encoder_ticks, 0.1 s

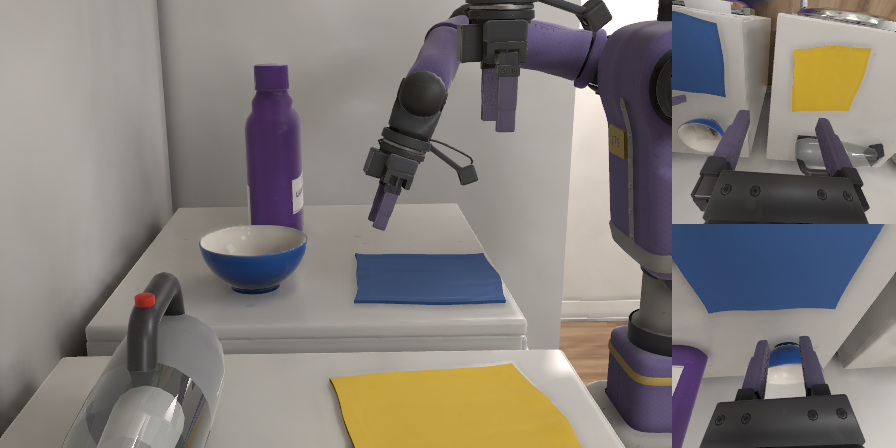R joints 113 9 -118 87 -90 59 -108, 435 18 94, 34 5 -94, -11 99 1, 30. L joints -15 126 35 96 125 -96 25, 328 277 271, 0 0 -100, 0 100 0, 68. Torso joints 347. Camera 488 1072 381, 1 -96 -27, -100 0 -2
3335,2155,711,3040,1023,2720,823,30,1880,3482,2447,3137,3465,960,2331,68,347

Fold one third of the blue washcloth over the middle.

3297,2068,732,2964,1107,2796,835,30,1881,3482,2447,3137,3465,960,2331,68,347
